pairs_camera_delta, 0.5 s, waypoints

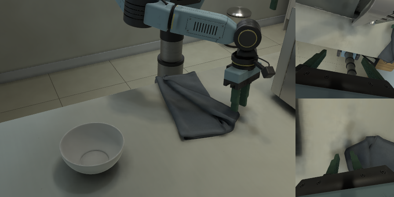R 264 17 964, 2 88 48, -72 34 -60, 33. L 450 -307 1071, 0 81 58, -91 24 -35, 110. Camera 1621, 0 -81 -58

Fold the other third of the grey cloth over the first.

R: position x=-3 y=+18 z=+12 rotation rx=+0.1 ry=+0.2 rz=+0.2 grip=-7 | L: position x=+0 y=+0 z=+0
